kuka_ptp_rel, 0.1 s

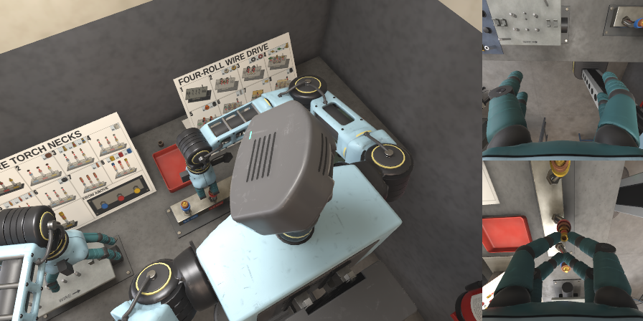R joints 78 9 -90 100 -102 90 95, 359 55 161, 0 0 -100, -100 6 0, 5, tips 19 -8 131, 19 13 131, -19 6 130, -19 -4 130. L joints 63 125 -43 142 -62 92 -66, 245 374 333, 0 0 -100, 0 -100 0, 112, tips 19 66 131, 19 -66 131, -19 -66 131, -19 66 131. Torso joints 783. Base. Camera -88 165 1079, 45 -23 -86, -49 -87 -2

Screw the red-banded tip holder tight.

R: PTP_REL {A1 -0.35, A2 0.12, A3 0.40, A4 -0.22, A5 -0.38, A6 0.27, A7 6.10}
R: GRIP(0.0)
